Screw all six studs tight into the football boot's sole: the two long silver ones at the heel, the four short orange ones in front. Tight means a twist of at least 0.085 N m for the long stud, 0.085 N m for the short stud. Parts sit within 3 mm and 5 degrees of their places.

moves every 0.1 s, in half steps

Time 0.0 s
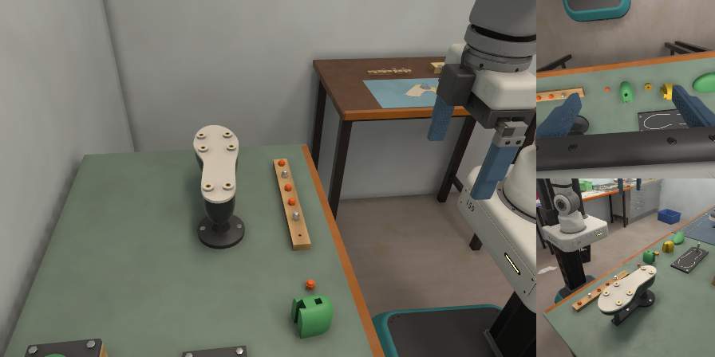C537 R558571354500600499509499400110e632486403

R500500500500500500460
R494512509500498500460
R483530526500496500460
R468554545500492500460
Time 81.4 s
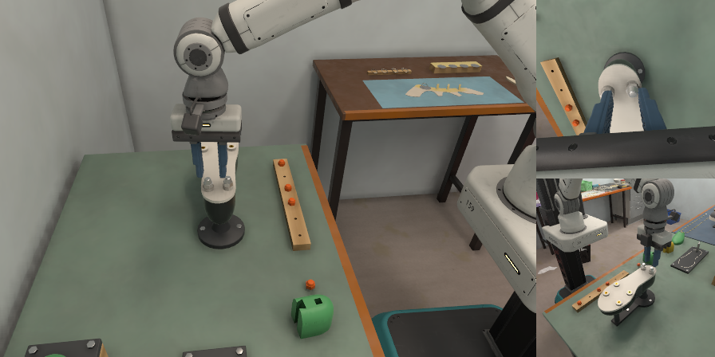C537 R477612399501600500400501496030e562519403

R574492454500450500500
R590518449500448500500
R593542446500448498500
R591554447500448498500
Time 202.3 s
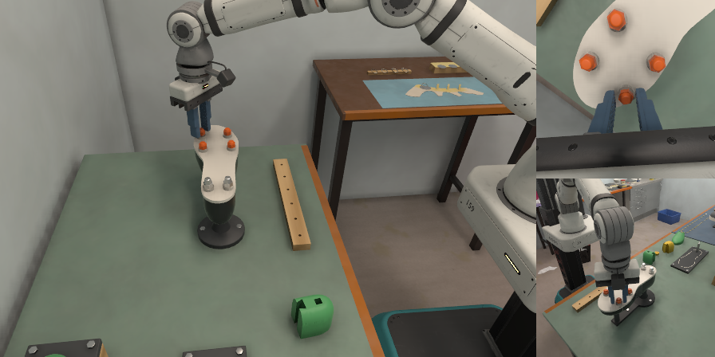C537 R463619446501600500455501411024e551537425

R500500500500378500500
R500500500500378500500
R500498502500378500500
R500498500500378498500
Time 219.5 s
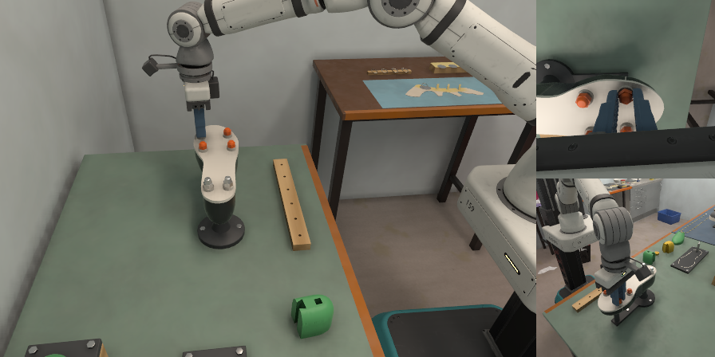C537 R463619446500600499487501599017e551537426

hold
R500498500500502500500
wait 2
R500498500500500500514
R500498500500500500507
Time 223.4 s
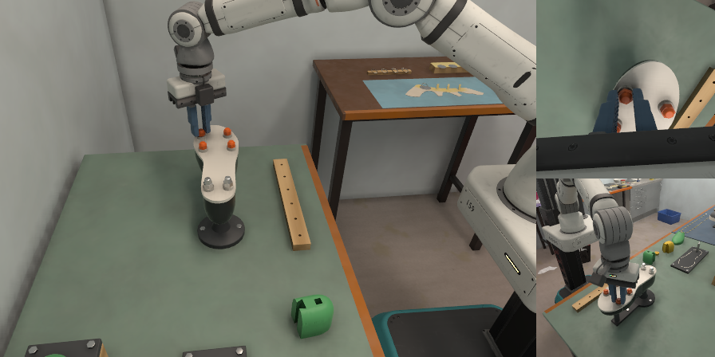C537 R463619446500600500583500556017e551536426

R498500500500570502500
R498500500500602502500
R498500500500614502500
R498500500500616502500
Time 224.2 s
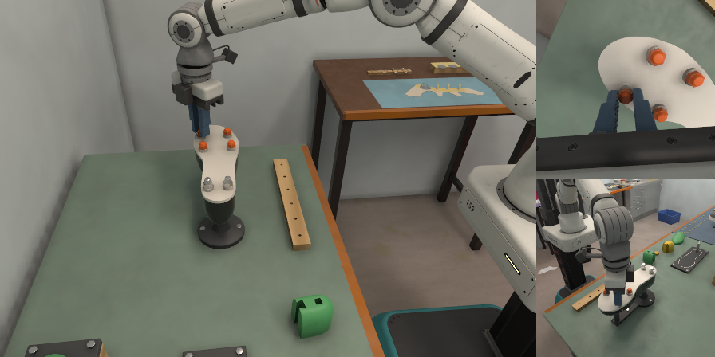C537 R463619446500600500566500425017e551536425

R498500500500616502500
R498500500500616502500
R498500500500616502500
R498500500500616502500
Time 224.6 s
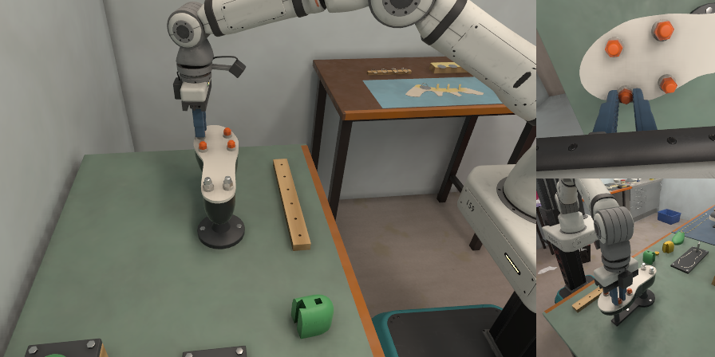C537 R463619446500600500490500400017e551536425

R498500500500616500500
R498500500500616500500
R498500500502616502500
R498500500502616502500
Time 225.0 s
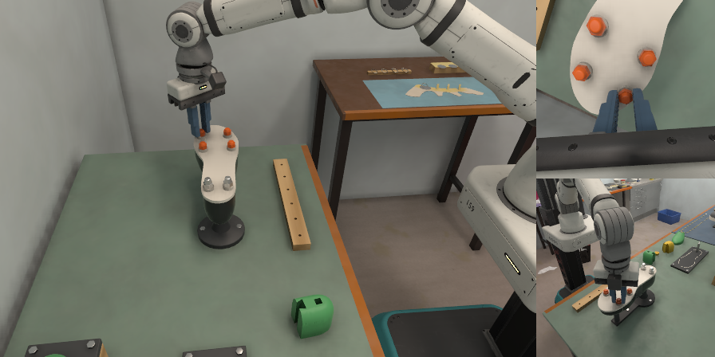C537 R463619446501600500420501439017e551537426

R498500500500616502500
R498500500500606502500
R498500500500590502500
R498500500500570500500
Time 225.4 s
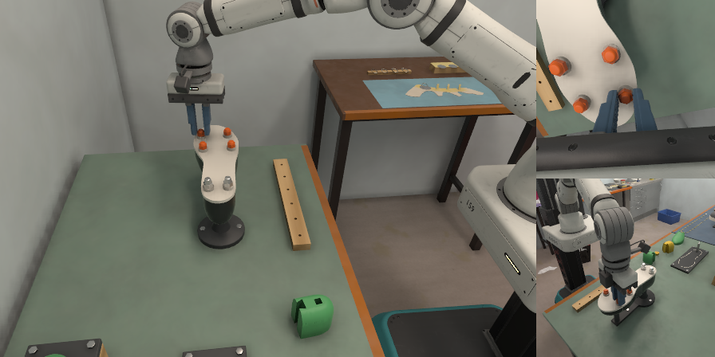C537 R463619446501600500400501509017e551537426

R500500500500552500500
R500500500500540500500
R500500500500530502500
R498500500500518500500
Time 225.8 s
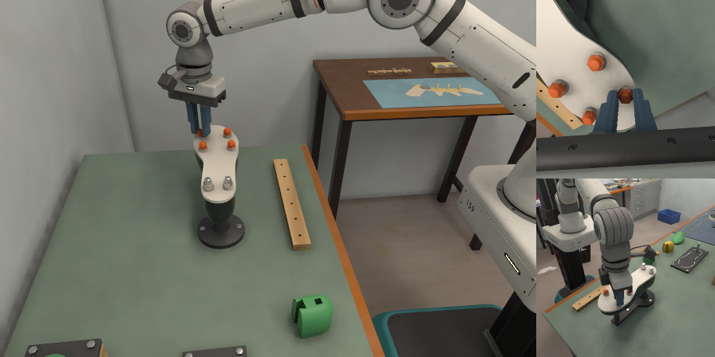C537 R463619446501600500408501538017e551537426

R498500500500508500500
hold
hold
R500500500500500500500
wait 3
R500500500500500500515
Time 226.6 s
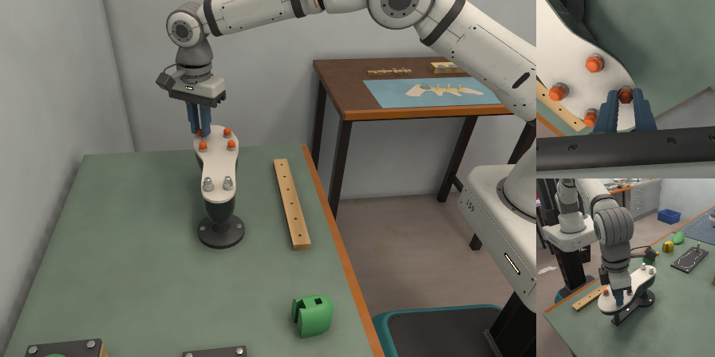C537 R463619446501600500409501541017e551537426

R500500500500500500508
hold
hold
hold
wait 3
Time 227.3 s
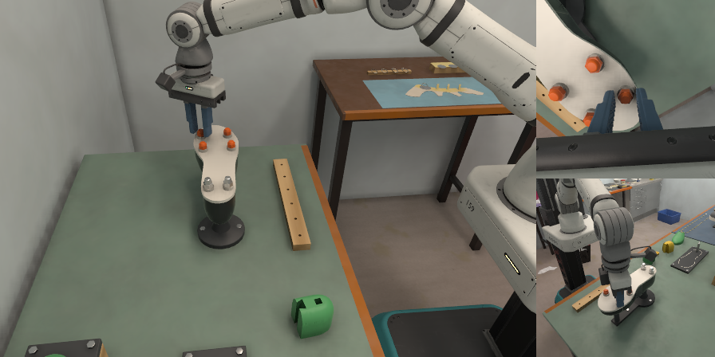C537 R463619446501600500409501541025e551537426

R500482500
R500460500500492500500
R508432498500454502500
R516412497500412500525
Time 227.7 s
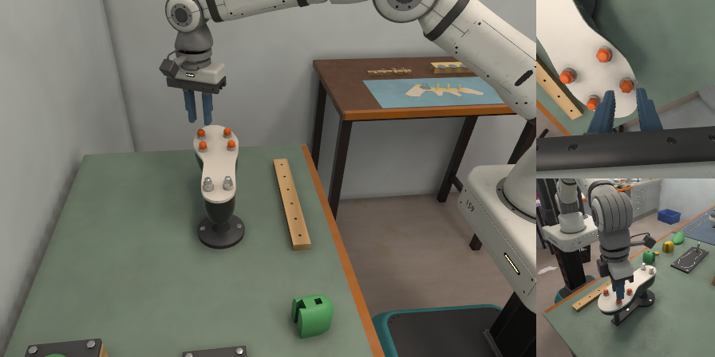C537 R464610446500600500402500521025e552534425

R535398493500390500500
R549400488500384498535
R562416485500382498500
R562436485500388498500
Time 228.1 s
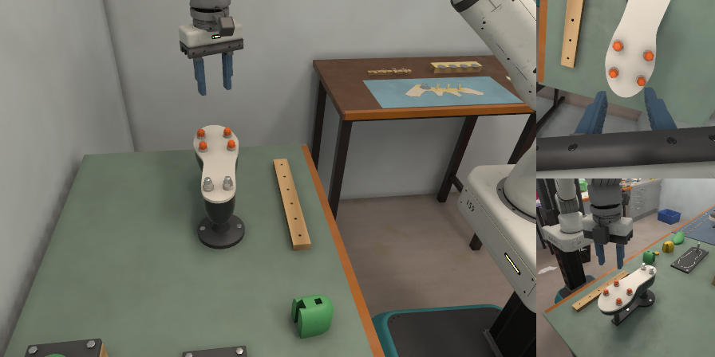C537 R474591443500600500419501442049e563520423

R549460490500414498500
R531478494500446498500
R516494497500474498500
hold
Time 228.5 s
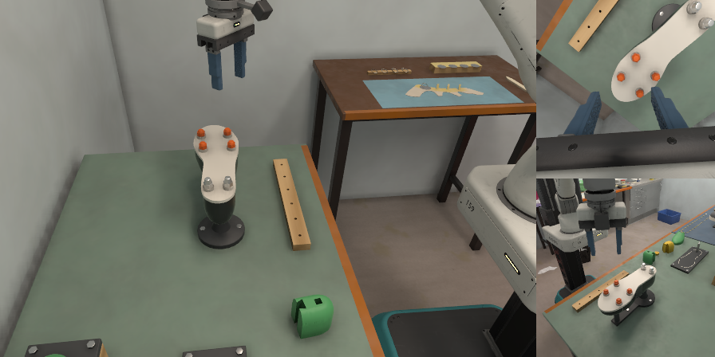C537 R480587442501600501443501418060e570513421

hold
hold
hold
hold
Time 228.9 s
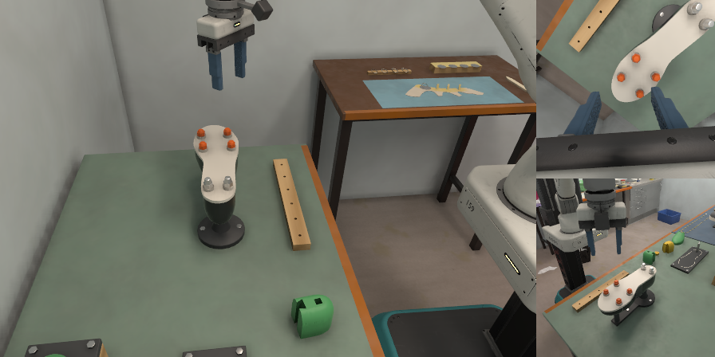C537 R480587442501600500443501418060e570513421

hold
hold
hold
hold
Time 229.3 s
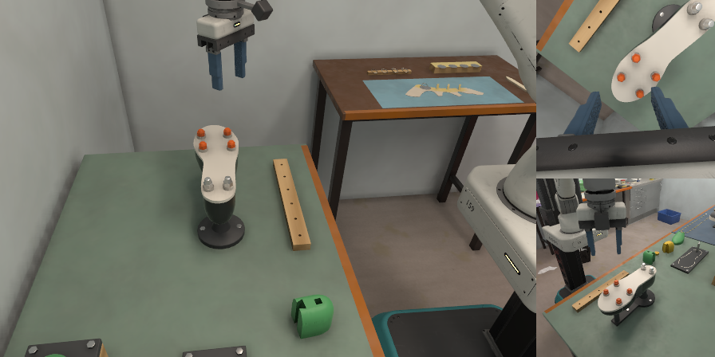C537 R480587442501600500443501418060e570513421

done
